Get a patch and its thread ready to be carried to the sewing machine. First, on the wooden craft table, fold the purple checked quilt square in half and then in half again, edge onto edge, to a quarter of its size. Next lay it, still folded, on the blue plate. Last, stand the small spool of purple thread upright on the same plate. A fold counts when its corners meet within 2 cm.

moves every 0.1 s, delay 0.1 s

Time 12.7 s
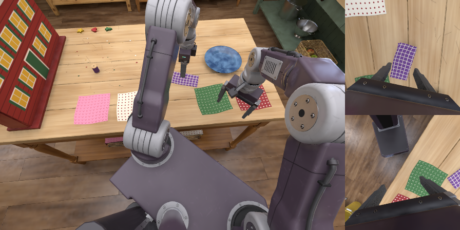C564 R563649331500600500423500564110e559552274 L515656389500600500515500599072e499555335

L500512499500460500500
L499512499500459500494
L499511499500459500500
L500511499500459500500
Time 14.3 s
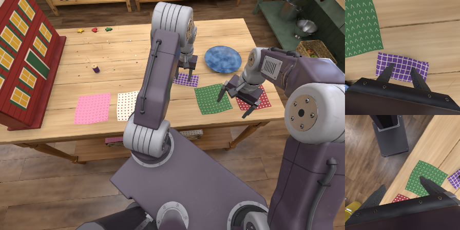C564 R563649331500600500423500564110e559552275 L515673389500600500403500523054e501564343

hold
hold
L500505499
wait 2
L499506498500500500490
L499506498500500500490
L500506499500500500490
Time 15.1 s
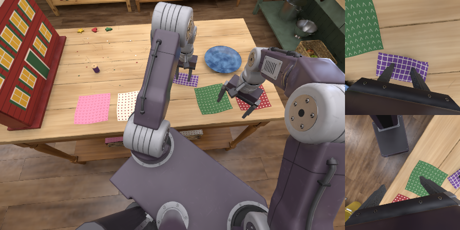C564 R563649331500600500423500564110e559552275 L515673389500600500403500523051e501564343

L500506499500500500490
L500506499500500500490
L500505498500500500490
L500503499500500500490
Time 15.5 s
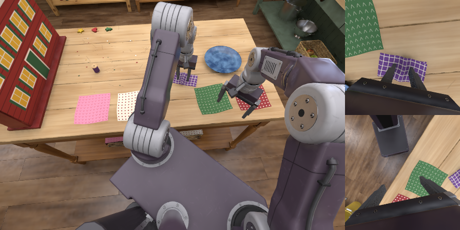C564 R563649331500600500423500564110e559552275 L515673389500600500403500523035e501564343

L500500499500500500497
L500496499
L500492499501501500540
L500490499501501500540
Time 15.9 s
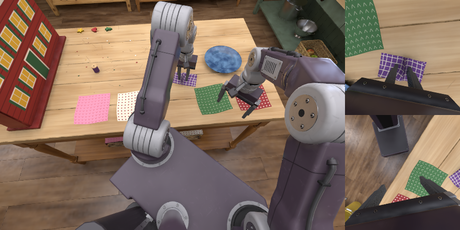C564 R563649331500600500423500564110e559552274 L515672389500600500403500523047e501562341

L500490498500500500540
L501493498500500500536
hold
hold
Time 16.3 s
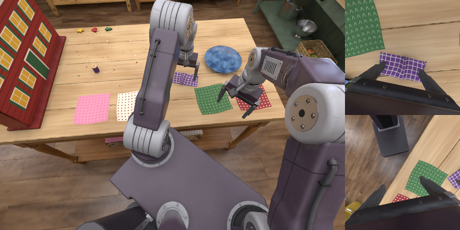C564 R563649331500600500423500564110e559552274 L515669388500600500403500524108e500561340

hold
L500501499
L500503499
L500506499
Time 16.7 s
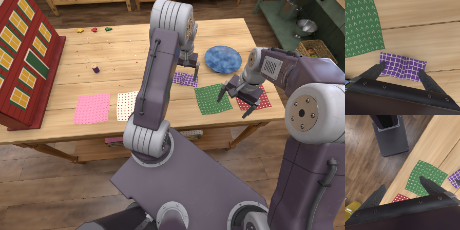C564 R563649331500600500423500564110e559552274 L515670388500600500403500524108e500561340

L500508499
L500510499
L500509499
L500506499
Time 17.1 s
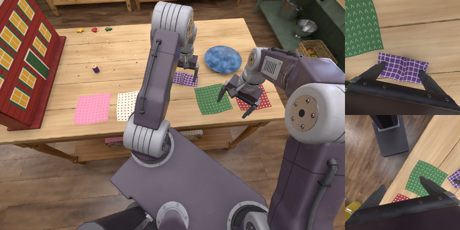C564 R563649331500600500423500564110e559552275 L515673389500600500403500524108e501563342

hold
hold
L500507498499500500490
L499507498500500500490
L500507498500500500490
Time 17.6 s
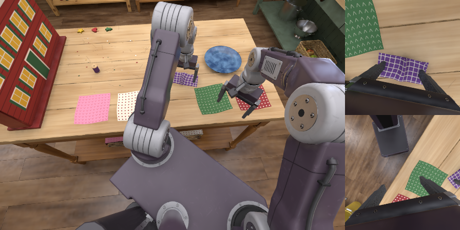C564 R563649331500600500423500564110e559552275 L515673389500600500403500524108e501563343

L500507499499500500490
L500507498499500500490
L499507498500500500490
L500507498500500500490
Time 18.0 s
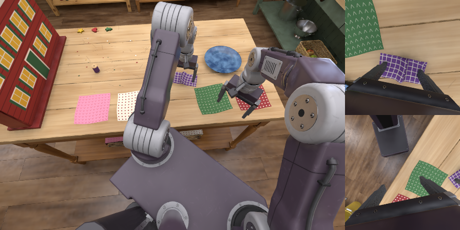C564 R563649331500600500423500564110e559552275 L515673389500600501403500524090e501563343

L500507499499500500490
L500507498499500500490
L499507498499500500490
L499507498499500500490
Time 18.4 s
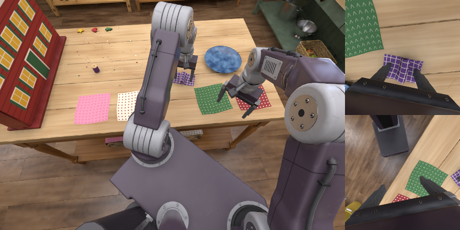C564 R563649331500600500423500564110e559552275 L515673389500600501403500524072e501563343

L500507499500500500490
L500507498500500500490
L500506498499500500490
L499502498499500500490
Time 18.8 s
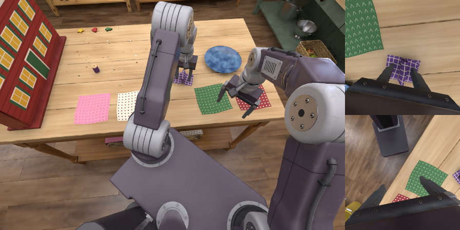C564 R563649331500600500423500564110e559552275 L515673389500600501403500524055e501563343

L499498499499500500490
L500497499500500500490
L500497499500500500490
L500496498500500500490
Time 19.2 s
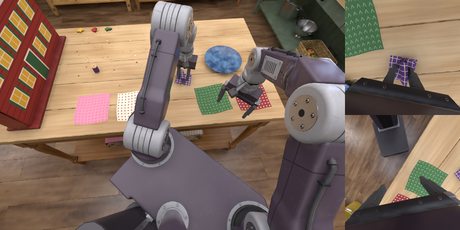C564 R563649331500600500423500564110e559552274 L515672388500600500403500524033e501563341

L500496499500500500473
hold
L500497499
L500491498
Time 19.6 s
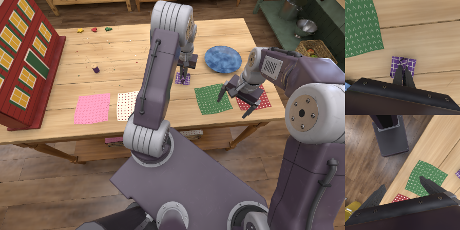C564 R563649331500600500423500564110e559552274 L515671389500600500403500524005e501563342

L500482498
L500472499
L500468499
L500478499
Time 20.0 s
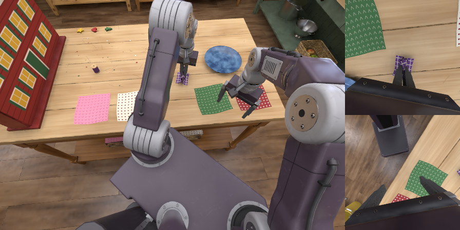C564 R563649331500600500423500564110e559552274 L515663388500600500403500524005e499557337

hold
hold
hold
hold
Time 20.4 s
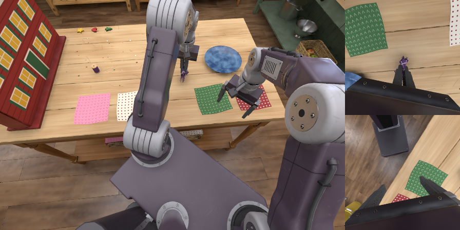C564 R563649331500600500423500564110e559552274 L515659389500600500403500524005e499557337

hold
hold
hold
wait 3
L517498495499500492500
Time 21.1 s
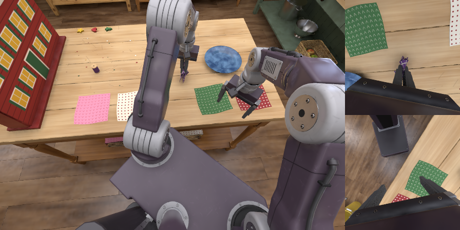C564 R563649331500600500423500564110e559552274 L515659389500600500403500524005e499557337

L533497491497500485500
L539497490496500482500
L537498490496500481500
L522503493496500483500
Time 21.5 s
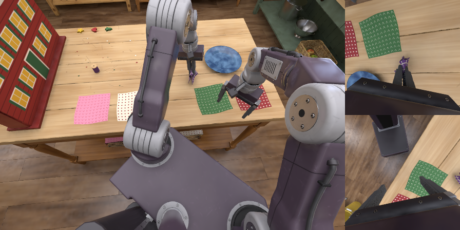C564 R563649331500600500423500564110e559552274 L530659385523597494406524523005e499557338

L504508498496500484500
L492509501496500485500
L486507502497500485500
L483506503497500486500
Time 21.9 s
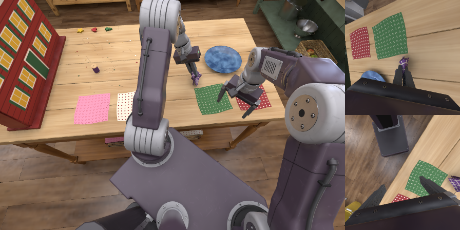C564 R563649331500600500423500564110e559552274 L528662385544589489413545521005e492562343

L482507503497500486500
L482509503497499486500
L482511503497499486500
L484512503498500488500
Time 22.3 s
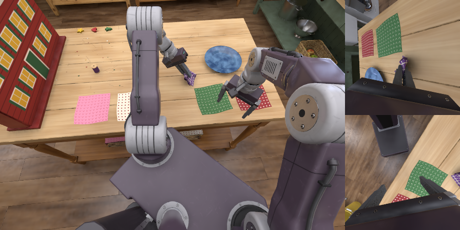C564 R563649331500600500423500564110e559552274 L521666387561578485424563518005e481571349

L486511502498500491500
L489507501499500497500
L492504500501500503500
L493502500503500510500
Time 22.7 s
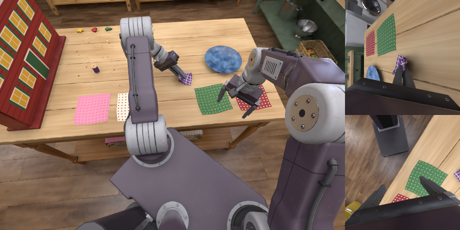C564 R564649331500600500423500564110e559552274 L516670388566574484428568517005e476577352

L494502500504500516500
L495501500504500519500
L495501500505500520497
L496501500505500520500
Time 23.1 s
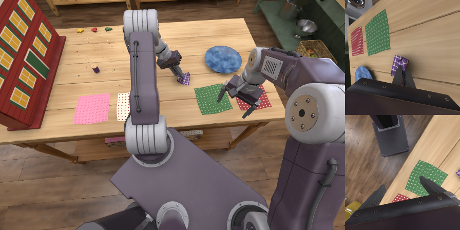C564 R563649331500600500423500564110e559552274 L513671389546588489414547520007e483569348

L496502500505500520500
L496503500504500521500
L497503500504500521500
L498504499505500521500
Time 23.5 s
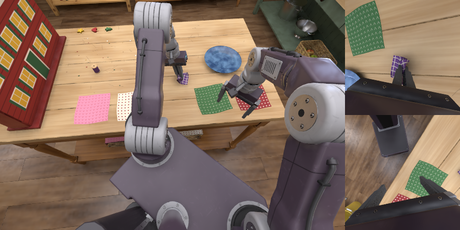C564 R563649331500600500423500564110e559552275 L512671390520598495405520522006e492563344

L498505499505501520500
L499505500503500514506
L499505500501500507510
L497505499500500502508
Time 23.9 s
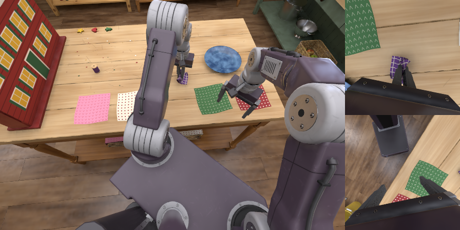C564 R563649331500600500423500564110e559552275 L512671390501600500403501523016e498562343

L496501499501500500511
L495500499
L493500500500500501527
L492501500
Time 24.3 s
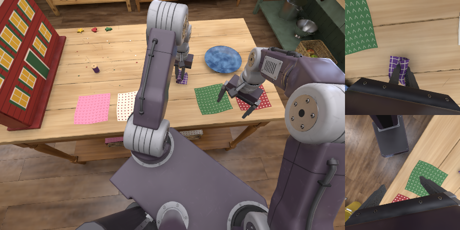C564 R563649331500600500423500564110e559552274 L510672390500600500403500523033e498563342

L491501501500500500520
L489500501
L489500501
L492500500
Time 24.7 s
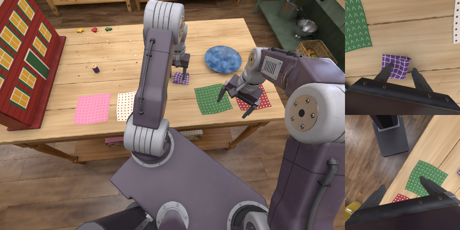C564 R563649331500600500423500564110e559552274 L506672391501600500403501524063e495563343

L495498500
L497491499
L499481499
L505464497
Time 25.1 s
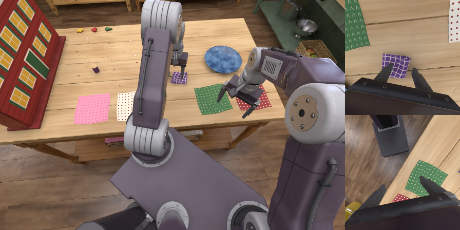C564 R563649331500600500423500564110e559552274 L504668391500600500403500523063e495561341

L509454496
L507467497
L503487498
hold
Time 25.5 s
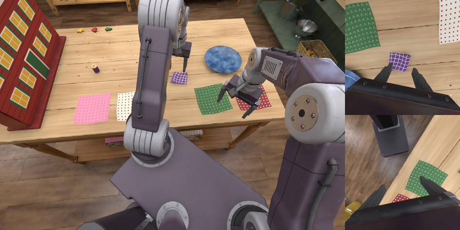C564 R563649331500600500423500564110e559552275 L507656391500600501403500523063e495555337

hold
L494515497500492500497
L490530495500486500500
L492534495500489500500
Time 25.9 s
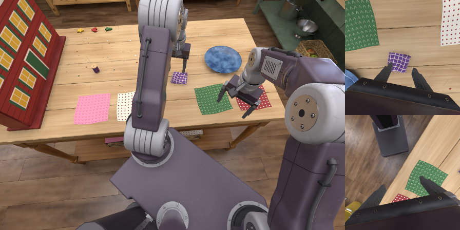C564 R563649331500600500423500564110e559552274 L505662390500600500401500513060e494557339

L497529498
L500520499
L500512498
L500505498
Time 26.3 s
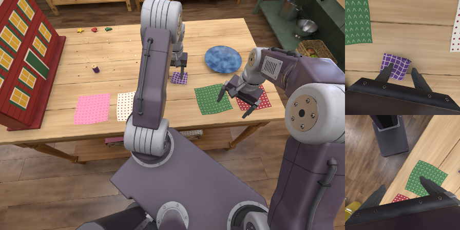C564 R563649331500600500423500564110e559552274 L504672390500600500400500509060e495562342

hold
hold
hold
L502501498500500501488
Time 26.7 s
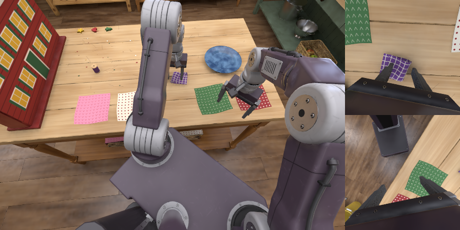C564 R563649331500600500423500564110e559552275 L504672390501600500400501509060e495562343

L504501498500500501476
L506501498
L507501498500501500472
L508501498
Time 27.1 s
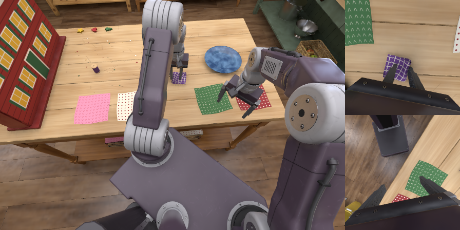C564 R563649331500600500423500564110e559552275 L506672390501600500400501510024e496562343

L509501498500500501490
L510501498
L510501497500500500492
L509501497500500500492
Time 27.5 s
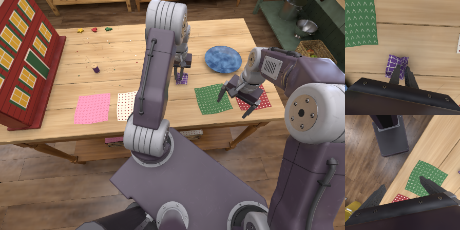C564 R563649331500600500423500564110e559552275 L510672389500600500400500510011e498562342

L508501498500500500495
L506500498
L504500498
L503500499
